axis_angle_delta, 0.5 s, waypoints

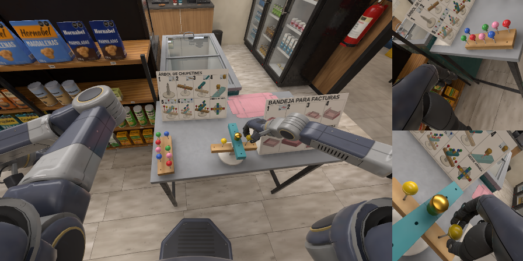R 491 -250 974, 1 -2 -100, 94 34 0, 23, tips 15 28 124, 24 66 125, 6 66 125, -9 41 63, -21 39 57. L 335 438 1023, -1 0 -100, -84 55 1, 96, tips 15 12 123, 21 -106 124, 4 -106 125, -13 -107 122, -28 -104 102. Base. Head 0 52. Camera 109 0 1520, 61 0 -79, 0 -100 0

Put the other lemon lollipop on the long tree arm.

right position: -0.1 0.1 -1.5; gripper: 2.0; thumb: 0.0 0.2 -0.1; index: 0.0 0.0 0.0; middle: 0.0 -0.1 -0.1; ring: 0.0 0.0 0.0; little: 0.1 0.0 0.1
left position: 0.0 0.0 0.0; rotation: -1.00 0.06 0.03 0.1; thumb: 0.0 0.0 0.0
base: 0.0 0.0 0.0
